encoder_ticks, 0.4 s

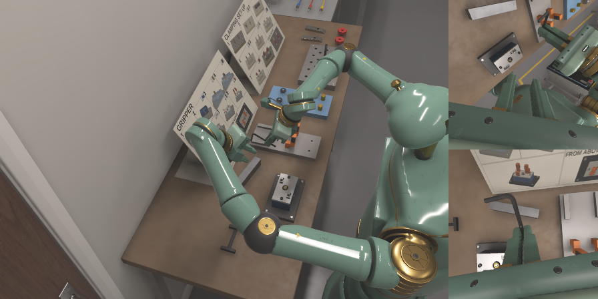R joints 97 46 -83 124 -144 104 37, 484 -158 173, 45 7 -89, 14 -99 -1, 5. L joints 105 12 -83 59 -88 116 -26, 503 -7 273, -40 -48 -78, -51 -59 62, 24. Torso joints 329. Base. Camera 244 732 1219, 27 -59 -76, -94 -33 -7
3146,2574,1105,3459,407,3229,2472,5,3248,2187,1108,2716,1043,3372,1747,24,329,0,0,2048

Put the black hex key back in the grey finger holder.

3173,2564,1094,3307,441,3383,2585,0,3248,2186,1108,2716,1043,3371,1747,24,329,0,0,2048
